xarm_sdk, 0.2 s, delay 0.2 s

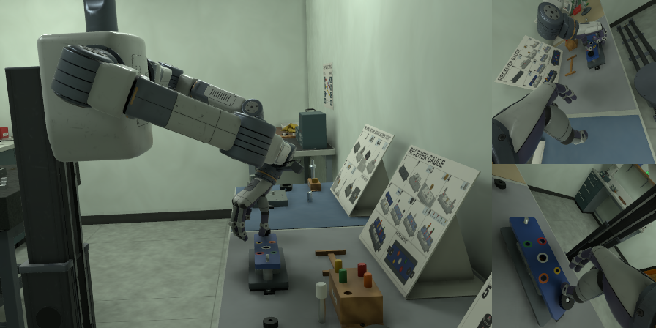R 367 77 79, 0 0 -100, -84 -55 0, 34, tips 23 25 124, 24 74 125, 6 74 125, -10 40 66, -22 39 60. L 410 386 163, 0 0 -100, -43 90 0, 68, tips 15 -5 124, 23 -88 125, 6 -88 125, -10 -40 65, -22 -39 59. Base. Camera 395 -1227 475, -3 99 -16, 100 2 -5
right.set_servo_cartesian([366.6, 76.5, 79.5, 179.9, 0.0, -56.9])
right.set_gripper_position(304)
right.move_thumb(23.3, 24.9, 123.7)
right.move_index(24.1, 74.4, 125.3)
right.move_middle(6.2, 74.2, 125.4)
right.move_ring(-9.7, 40.1, 66.0)
right.move_little(-21.7, 39.3, 59.8)
left.set_servo_cartesian([410.4, 385.8, 163.5, 179.9, 0.3, -154.7])
left.set_gripper_position(603)
left.move_thumb(15.1, -5.1, 124.2)
left.move_index(23.4, -88.2, 125.5)
left.move_middle(6.2, -88.3, 125.1)
left.move_ring(-9.8, -39.8, 65.5)
left.move_little(-21.5, -39.2, 59.5)
base.move(0.0, 0.0, 0.0)

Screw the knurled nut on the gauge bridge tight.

right.set_servo_cartesian([371.7, 93.4, 79.0, 179.9, 0.0, -46.8])
right.set_gripper_position(340)
right.move_thumb(10.9, 20.2, 124.0)
right.move_middle(6.2, 74.9, 125.3)
right.move_little(-21.4, 39.3, 59.3)
left.set_servo_cartesian([410.2, 386.9, 162.8, 180.0, 0.3, -154.7])
left.set_gripper_position(600)
left.move_thumb(15.0, -5.4, 124.3)
left.move_index(23.3, -88.1, 125.5)
left.move_middle(6.5, -88.8, 125.0)
left.move_ring(-9.9, -39.6, 65.3)
left.move_little(-21.0, -39.3, 58.8)
base.move(0.0, 0.3, 0.0)
